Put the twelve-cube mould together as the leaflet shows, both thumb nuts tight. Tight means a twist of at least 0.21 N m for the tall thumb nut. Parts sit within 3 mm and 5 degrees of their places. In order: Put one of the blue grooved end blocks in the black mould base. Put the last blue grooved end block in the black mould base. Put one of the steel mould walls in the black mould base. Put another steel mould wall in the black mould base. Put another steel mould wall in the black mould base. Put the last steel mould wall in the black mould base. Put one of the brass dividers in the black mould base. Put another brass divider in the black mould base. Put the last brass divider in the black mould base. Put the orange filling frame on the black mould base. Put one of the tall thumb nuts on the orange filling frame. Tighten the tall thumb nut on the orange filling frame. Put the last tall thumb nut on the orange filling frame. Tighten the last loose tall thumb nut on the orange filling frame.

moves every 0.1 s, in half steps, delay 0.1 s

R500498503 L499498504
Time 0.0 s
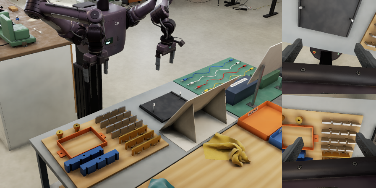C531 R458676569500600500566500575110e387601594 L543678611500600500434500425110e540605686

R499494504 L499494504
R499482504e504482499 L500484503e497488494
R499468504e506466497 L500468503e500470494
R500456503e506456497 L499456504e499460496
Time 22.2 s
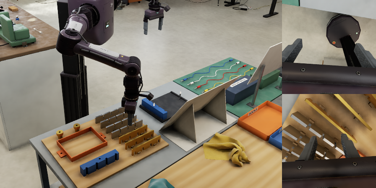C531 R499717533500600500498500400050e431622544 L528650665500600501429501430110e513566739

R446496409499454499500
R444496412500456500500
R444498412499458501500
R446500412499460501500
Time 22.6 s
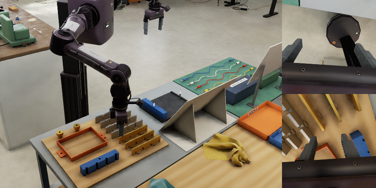C531 R488717515500600500527500404050e426622545 L528650665500600501429501430110e513566739

R449500412500462500500
R452500414499466499500
R456500424497474500500e530496498
R462502436499478501500e542496497
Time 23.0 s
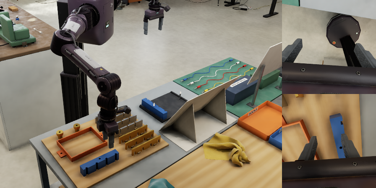C531 R477718495500600500551500414050e427623544 L528650665500600501429501430110e513566739

R471508450500482500500
R478514462499486499500
R484518482
R491518494
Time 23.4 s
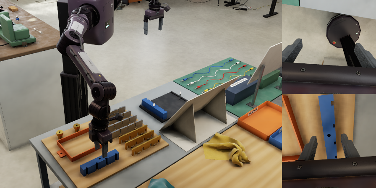C531 R471721485500600500562500421050e434623544 L528650665500600501429501430110e513566739

R496510501
hold
hold
R496510501
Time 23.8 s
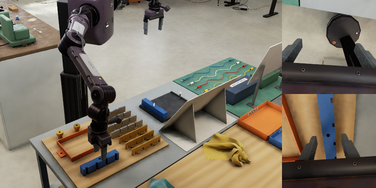C531 R471723484500600500562500421050e435624544 L528650665500600501429501430110e513566739

R494526500499500501500
R496538501
R499542504
R499534504
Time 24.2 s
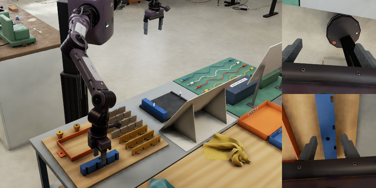C531 R470730484500600500562500421050e438626544 L528650665500600501429501430110e513566739

R499522504
R499510504
hold
hold
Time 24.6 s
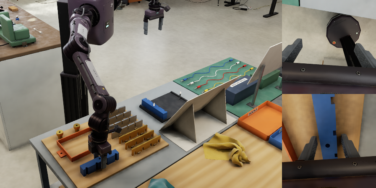C531 R470735484500600500562500421050e441629545 L528650665500600501429501430110e513566739

R497496503500500500460
R497496503500500500460
R499498504500500500460
hold
hold
